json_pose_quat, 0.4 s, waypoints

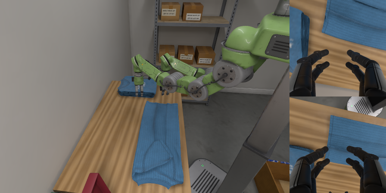R 540 32 170, 0 0 -100, -79 62 0, 46, tips 19 -31 147, 18 31 146, -18 30 147, -18 -30 147. L 659 180 170, 0 0 -100, -79 62 -1, 46, tips 19 31 147, 18 -31 147, -18 -31 147, -18 30 147. Base. Camera -96 837 868, 59 -55 -59, -69 -72 0
{"right": {"position": [0.540, 0.032, 0.170], "rotation": [0.001, 0.436, -0.900, -0.001], "gripper": 0.046, "thumb": [0.019, -0.031, 0.147], "index": [0.018, 0.031, 0.146], "middle": [-0.018, 0.030, 0.147], "ring": [-0.018, -0.030, 0.147]}, "left": {"position": [0.659, 0.180, 0.170], "rotation": [0.001, -0.437, 0.899, -0.003], "gripper": 0.046, "thumb": [0.019, 0.031, 0.147], "index": [0.018, -0.031, 0.147], "middle": [-0.018, -0.031, 0.147], "ring": [-0.018, 0.030, 0.147]}, "base": [0.000, 0.000, 0.000]}

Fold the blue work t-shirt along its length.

{"right": {"position": [0.540, 0.034, 0.170], "rotation": [0.001, 0.436, -0.900, 0.000], "thumb": [0.019, -0.030, 0.147], "middle": [-0.018, 0.031, 0.147], "ring": [-0.018, -0.031, 0.147]}, "left": {"position": [0.659, 0.182, 0.169], "rotation": [0.000, -0.437, 0.899, -0.004], "thumb": [0.019, 0.030, 0.147], "ring": [-0.018, 0.031, 0.147]}, "base": [-0.043, 0.042, -0.168]}
